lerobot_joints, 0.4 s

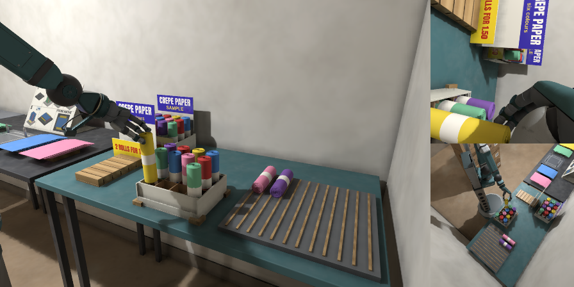R joints 74 -4 139 -12 -61, 167 -461 194, -37 -64 -67, 87 -49 0, 33, tips 15 23 125, 21 71 125, 4 71 125. Torso joints 558. Base. Camera -595 -280 432, 83 -46 -32, -48 -88 0
{"j1.pos": 74.2, "j2.pos": -4.0, "j3.pos": 138.6, "j4.pos": -11.8, "j5.pos": -61.4, "grip.pos": 34, "thumb_x.pos": 15.5, "thumb_y.pos": 23.0, "thumb_z.pos": 124.5, "index_x.pos": 21.3, "index_y.pos": 70.5, "index_z.pos": 125.1, "middle_x.pos": 4.3, "middle_y.pos": 71.0, "middle_z.pos": 125.1, "t1.pos": 558.1, "forward.pos": 0.0, "left.pos": 0.0, "turn_left.pos": 0.0}

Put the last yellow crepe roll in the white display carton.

{"j1.pos": 74.1, "j2.pos": -2.7, "j3.pos": 139.5, "j4.pos": -14.0, "j5.pos": -61.4, "grip.pos": 19, "thumb_x.pos": 16.5, "thumb_y.pos": 41.8, "thumb_z.pos": 120.2, "index_x.pos": 20.3, "index_y.pos": 60.5, "index_z.pos": 122.4, "middle_x.pos": 4.8, "middle_y.pos": 63.3, "middle_z.pos": 123.3, "t1.pos": 558.1, "forward.pos": 0.0, "left.pos": 0.0, "turn_left.pos": 0.0}
